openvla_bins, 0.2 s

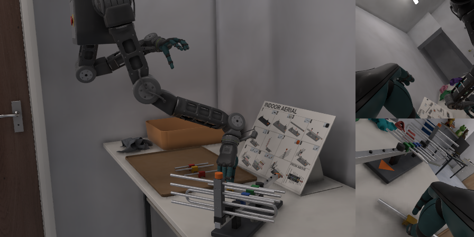R 189 233 1583, 4 98 20, -38 20 -90, 12, tips 15 28 124, 15 66 125, 7 44 74, -10 40 66. L -3 -272 1958, 45 79 -42, -39 59 70, 96, tips 15 12 123, 21 -106 124, 4 -106 125, -13 -107 122. Base. Camera 579, -4 -98 -20

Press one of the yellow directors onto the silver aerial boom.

128 129 129 128 128 128 32 128 128 128 128 128 128 128 128 128 128 128 128 128 128 128 128 128 128 255 128 128 128 128 128 128 128 128 128 128 128 128 128 128 128
